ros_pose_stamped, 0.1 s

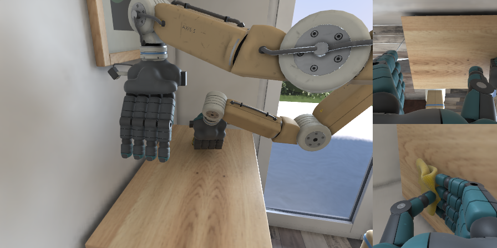R 599 -376 1008, 17 -62 -77, -18 74 -64, 0, tips 0 -11 177, 43 12 182, 14 12 183, -14 12 182, -43 12 182. L 680 -7 1196, 0 0 -100, 0 -100 0, 156, tips 0 97 180, 43 -93 183, 14 -93 183, -14 -93 183, -43 -93 183. Camera 506 472 1423, 19 -91 -38, -98 -20 0
right_pose: {position: {x: 0.5990, y: -0.3760, z: 1.0082}, orientation: {x: -0.116, y: 0.933, z: -0.339, w: 0.047}}
right_gripper: {position: 0.0000}
right_thumb: {thumb_x: 0.0000, thumb_y: -0.0112, thumb_z: 0.1771}
right_index: {index_x: 0.0427, index_y: 0.0119, index_z: 0.1825}
right_middle: {middle_x: 0.0142, middle_y: 0.0119, middle_z: 0.1825}
right_ring: {ring_x: -0.0142, ring_y: 0.0119, ring_z: 0.1825}
right_little: {little_x: -0.0427, little_y: 0.0118, little_z: 0.1825}
left_pose: {position: {x: 0.6795, y: -0.0069, z: 1.1962}, orientation: {x: -1.000, y: -0.001, z: 0.002, w: 0.002}}
left_gripper: {position: 0.1564}
left_thumb: {thumb_x: 0.0000, thumb_y: 0.0966, thumb_z: 0.1802}
left_index: {index_x: 0.0427, index_y: -0.0934, index_z: 0.1834}
left_middle: {middle_x: 0.0142, middle_y: -0.0934, middle_z: 0.1834}
left_ring: {ring_x: -0.0142, ring_y: -0.0934, ring_z: 0.1834}
left_little: {little_x: -0.0427, little_y: -0.0934, little_z: 0.1834}

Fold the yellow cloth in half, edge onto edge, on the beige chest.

right_pose: {position: {x: 0.5959, y: -0.3629, z: 0.9942}, orientation: {x: -0.117, y: 0.942, z: -0.310, w: 0.042}}
right_gripper: {position: 0.0002}
right_thumb: {thumb_x: 0.0000, thumb_y: 0.0021, thumb_z: 0.1709}
right_index: {index_x: 0.0427, index_y: 0.0052, index_z: 0.1800}
right_middle: {middle_x: 0.0142, middle_y: 0.0054, middle_z: 0.1801}
right_ring: {ring_x: -0.0142, ring_y: 0.0053, ring_z: 0.1801}
right_little: {little_x: -0.0427, little_y: 0.0053, little_z: 0.1801}
left_pose: {position: {x: 0.6798, y: -0.0067, z: 1.1961}, orientation: {x: -1.000, y: -0.001, z: 0.002, w: 0.002}}
